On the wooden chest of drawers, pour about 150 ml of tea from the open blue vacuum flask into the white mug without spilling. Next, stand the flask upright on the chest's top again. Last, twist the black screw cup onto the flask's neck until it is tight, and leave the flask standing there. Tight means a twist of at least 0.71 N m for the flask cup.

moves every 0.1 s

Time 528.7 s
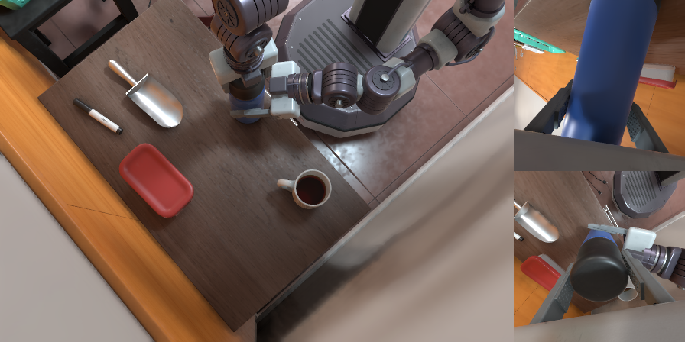C582 R492740330500600500594500534073e474644383 L482765330406535501499500400072e603749361

R501500502500522500500
R501500502500518500500
R501499502500515500500
R500500502500513500500e502497499
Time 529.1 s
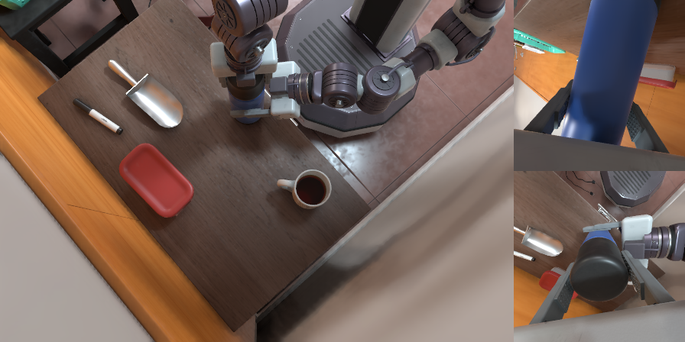C582 R492740330500600500600500507073e473647383 L483765330406534501499500400072e604749361

R500500502500513500500
R501499502500513500500e503497498
R501499501500514500500
R501500501500514500500
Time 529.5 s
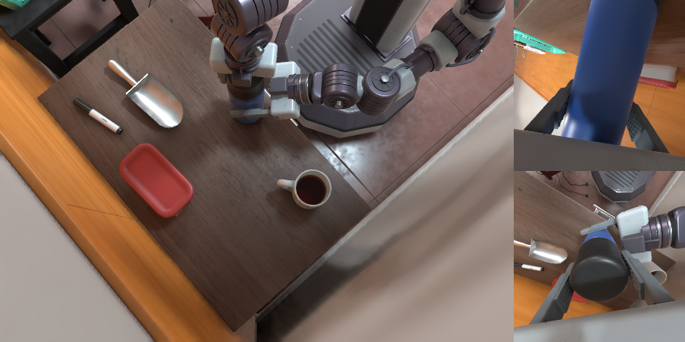C582 R492740330500600500599500488073e474645383 L483765330406534502498500400072e604749360

R501499502500514500500
R500499502500510500500
hold
hold
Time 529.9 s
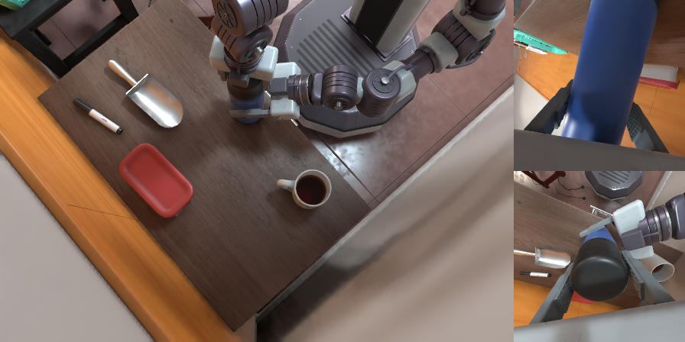C582 R492740330500600500597500478073e473646383 L483765330406534504496500400072e604749359

hold
R501499502500503500532 L500499500500497500532
hold
hold
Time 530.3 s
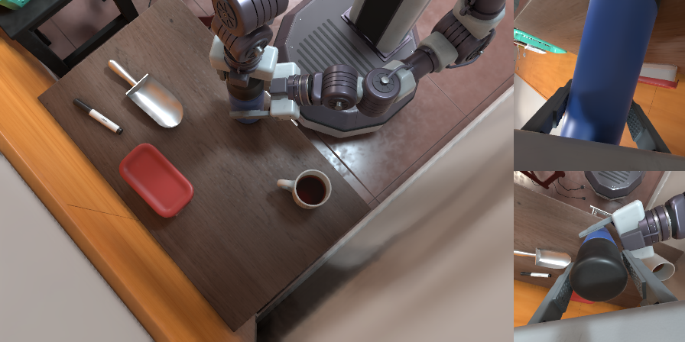C582 R492740330500600500597500476080e473646383 L482765330406534502497500400079e603749360

R500500501
hold
hold
hold
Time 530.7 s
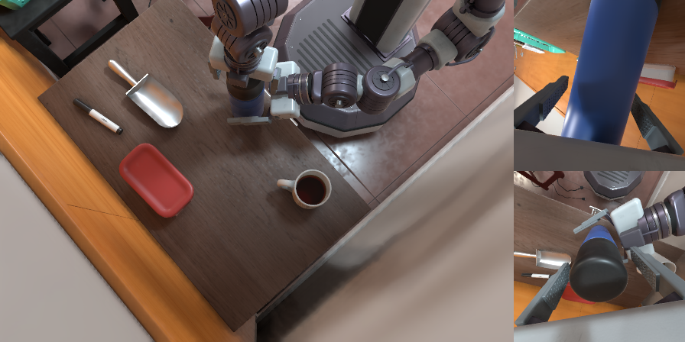C582 R492740330500600500597500475104e473646382 L482765330406534501499500400104e603749361

hold
R501497502 L502499501
R500493502 L506498501
R500485501 L513497501
